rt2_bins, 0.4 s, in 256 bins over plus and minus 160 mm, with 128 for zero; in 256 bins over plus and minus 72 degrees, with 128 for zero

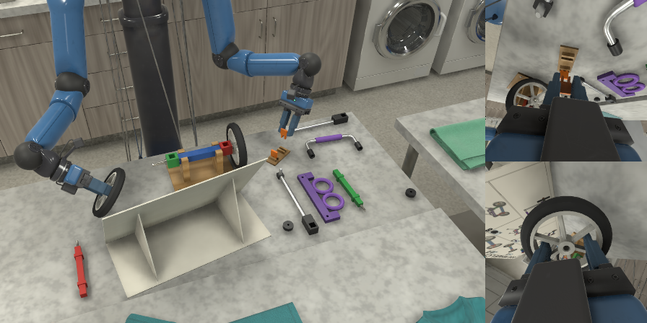R 548 -205 100, 21 76 -61, -71 -32 -63, 61. L 410 373 88, 28 -38 -88, 80 60 0, 23. Base. Camera 1526 -85 1062, -71 20 -68, 27 96 0

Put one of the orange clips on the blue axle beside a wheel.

0 110 158 126 150 142 130 133 128 128 128 128 128 128 227 128 128 128
